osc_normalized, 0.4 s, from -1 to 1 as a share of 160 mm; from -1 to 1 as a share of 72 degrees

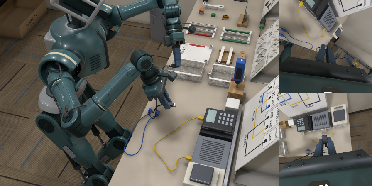R 501 -278 348, 41 15 -90, 8 -99 -12, 15. L 478 -27 350, 29 -53 -80, 41 -68 60, 8. Base. Camera 753 -1365 1293, -24 74 -63, 95 31 0

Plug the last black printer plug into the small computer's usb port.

[0.042, -0.611, 0.031, -0.069, -0.004, -0.048, 1.00, 0.116, -0.546, 0.036, -0.072, -0.029, -0.306, 1.00, 0.000, 0.000, 0.000]
